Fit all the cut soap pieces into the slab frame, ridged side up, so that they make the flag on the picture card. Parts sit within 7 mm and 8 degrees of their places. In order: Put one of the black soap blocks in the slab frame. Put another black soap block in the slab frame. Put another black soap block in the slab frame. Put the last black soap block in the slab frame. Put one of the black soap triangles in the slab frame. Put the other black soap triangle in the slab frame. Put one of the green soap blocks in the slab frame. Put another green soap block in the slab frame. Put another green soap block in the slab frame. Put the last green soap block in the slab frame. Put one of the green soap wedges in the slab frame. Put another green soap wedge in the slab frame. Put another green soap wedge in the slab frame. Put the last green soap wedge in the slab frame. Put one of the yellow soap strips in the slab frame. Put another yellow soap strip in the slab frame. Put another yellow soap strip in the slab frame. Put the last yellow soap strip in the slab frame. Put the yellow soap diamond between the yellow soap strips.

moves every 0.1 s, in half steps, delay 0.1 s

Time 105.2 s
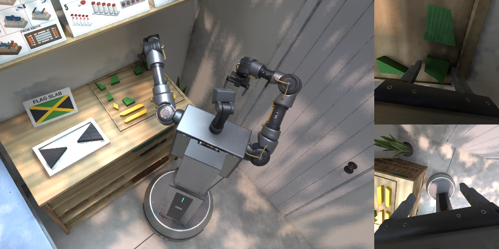C557 R623829522500600500593500464110e663746472 L491888607500600500450500586072e496788546

hold
L500500498500500500496
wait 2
L500498500500500500496
L500498500500500500496
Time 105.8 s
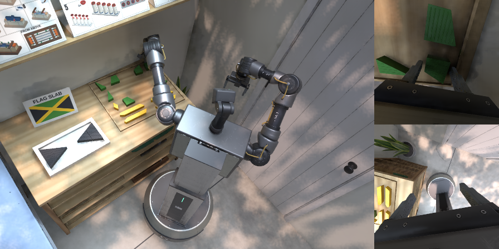C557 R623829522500600500593500464110e663746472 L491888607500600500450500587068e496788546

L500500500500500500496
L500500500500500500496
L500500500500500500496
L500500500500500500496
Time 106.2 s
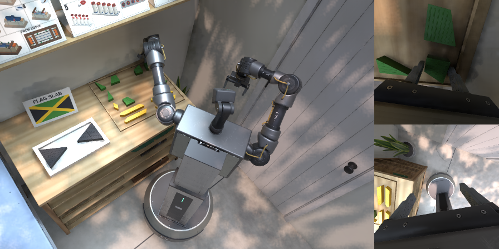C557 R623829522500600500593500464110e663746472 L491888607500600500450500587060e496788546

L500500500500500500496
L500500500500500500496
L500498500500500500496
hold
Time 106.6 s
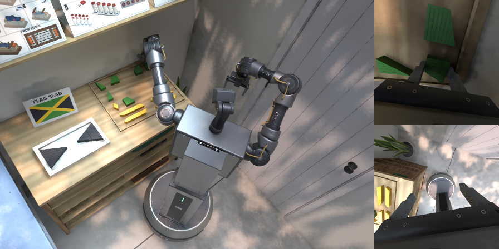C557 R623829522500600500593500464110e663746472 L491888607500600500450500587054e496788546

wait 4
L500488498
L502474500
L502456500
L500446498
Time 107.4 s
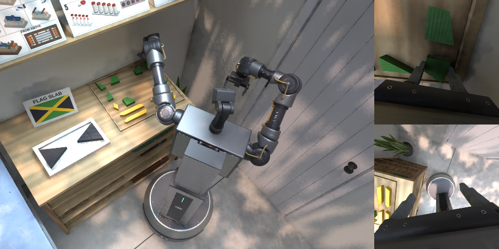C557 R622829522500600500593500464110e663746472 L491885608500600500450500587054e496787545

L490446488500496500500
L477454480500492500500e487460480
L458472469500488500500
L446488459500482500500
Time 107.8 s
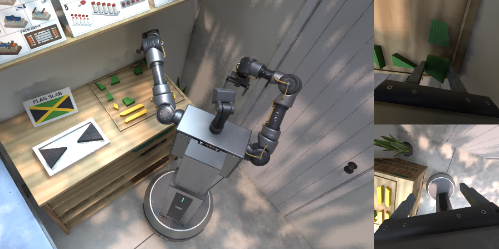C557 R623829522500600500593500464110e663746472 L488875605500600500447500585054e495779542

L430496442500476500500
L422496431498474500500
L418498420498472500500
L420498418500472500500
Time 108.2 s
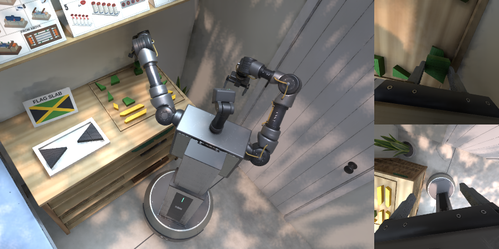C557 R623829522500600500593500464110e663746472 L473874593500600500433500575054e483774534

L424500415500472500500e431478438
L427498411498472500500
L430498408498470502500
L434498408500470502500
